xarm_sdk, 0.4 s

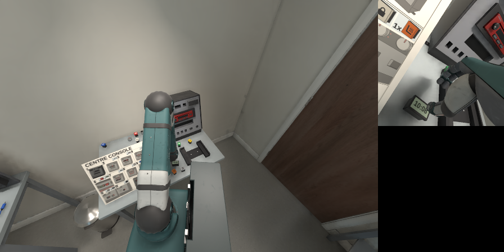R 85 -411 86, -7 -4 -100, 13 -99 3, 44, tips 15 17 124, 21 76 125, 4 76 125. Base. Head -86 45. Camera -55 91 902, 4 -71 -70, -100 -6 0
arm.set_servo_cartesian([85.1, -410.7, 85.6, 178.5, 4.3, 7.3])
arm.set_gripper_position(389)
arm.move_thumb(14.7, 17.5, 123.9)
arm.move_index(20.9, 76.3, 125.2)
arm.move_middle(4.2, 76.4, 125.3)
base.move(0.0, 0.0, 0.0)
head.move(-86.5, 44.5)

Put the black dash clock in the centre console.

arm.set_servo_cartesian([86.5, -391.1, 75.7, 183.5, 3.9, 8.1])
arm.set_gripper_position(390)
arm.move_thumb(14.7, 17.4, 123.9)
arm.move_index(20.9, 76.8, 125.2)
arm.move_middle(4.2, 76.0, 125.2)
base.move(0.1, 0.0, 0.0)
head.move(-86.4, 44.5)
